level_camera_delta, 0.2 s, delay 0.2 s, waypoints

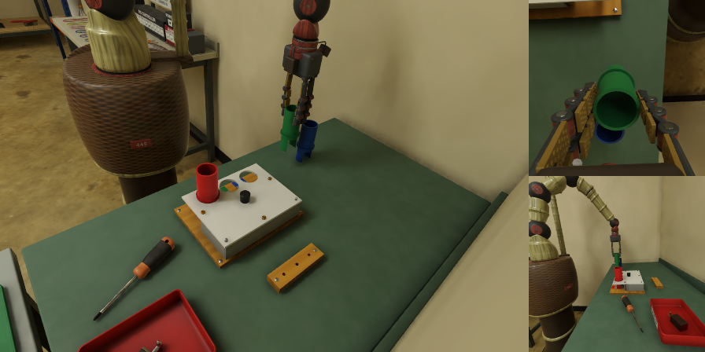R 117 397 756, 0 100 0, -65 0 76, 48. Base. Camera 581, 6 64 76, 100 -9 0

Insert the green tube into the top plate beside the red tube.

R482478478500500500488 B501500500
